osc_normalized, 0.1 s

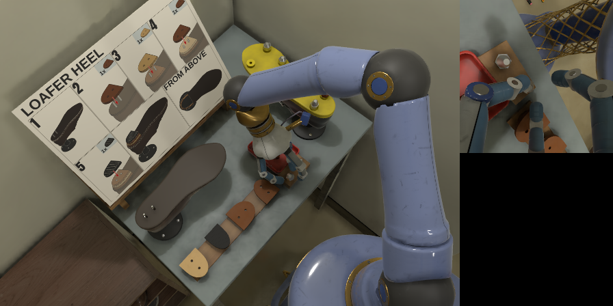R 379 -99 59, -59 -2 -81, -45 84 30, 35, tips 0 -17 146, 25 14 147, -26 15 147. Base. Camera 206 227 1008, 30 -26 -92, -74 -68 -5

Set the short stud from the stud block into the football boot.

[0.002, 0.001, -0.001, -0.006, 0.003, -0.005, 0.51, 0.000, 0.000, 0.000, 0.000, 0.000, 0.000, 0.000, 0.000, 0.000, 0.000, 0.000, 0.000]
